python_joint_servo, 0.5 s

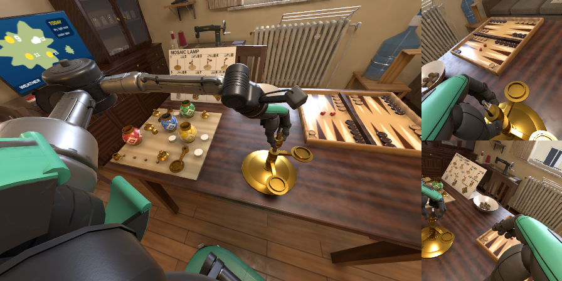R joints 82 64 -39 96 112 -80 -3, 512 -228 347, -10 37 -92, 73 66 19, 96, tips 15 -12 123, 21 106 124, 4 106 125, -13 107 122, -28 104 102. L joints 111 61 -99 128 67 -55 69, 475 83 166, -6 -28 -96, -98 21 0, 20, tips 14 -29 124, 23 -65 125, 6 -65 125, -10 -43 56, -22 -42 51. Torso joints 190. Base. Head 35 37. Camera 153 51 476, 52 46 -72, 57 -81 -11
right.servo_j([1.438, 1.121, -0.680, 1.683, 1.955, -1.401, -0.060])
right.gripper.move(0.096)
right.move_thumb(0.015, -0.012, 0.123)
right.move_index(0.021, 0.106, 0.124)
right.move_middle(0.004, 0.106, 0.125)
right.move_ring(-0.013, 0.107, 0.122)
right.move_little(-0.028, 0.104, 0.102)
left.servo_j([1.929, 1.063, -1.725, 2.239, 1.169, -0.956, 1.209])
left.gripper.move(0.020)
left.move_thumb(0.014, -0.029, 0.124)
left.move_index(0.023, -0.065, 0.125)
left.move_middle(0.006, -0.065, 0.125)
left.move_ring(-0.010, -0.043, 0.056)
left.move_little(-0.022, -0.042, 0.051)
torso.move(0.190)
base.move(0.000, 0.000, 0.000)
head.move(0.619, 0.647)

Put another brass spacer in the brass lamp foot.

right.servo_j([1.438, 1.121, -0.680, 1.684, 1.955, -1.401, -0.060])
left.servo_j([1.839, 1.092, -1.750, 2.231, 1.093, -0.849, 1.228])
left.gripper.move(0.006)
left.move_thumb(0.016, -0.041, 0.121)
left.move_index(0.023, -0.058, 0.123)
left.move_middle(0.006, -0.060, 0.124)
left.move_ring(-0.011, -0.043, 0.056)
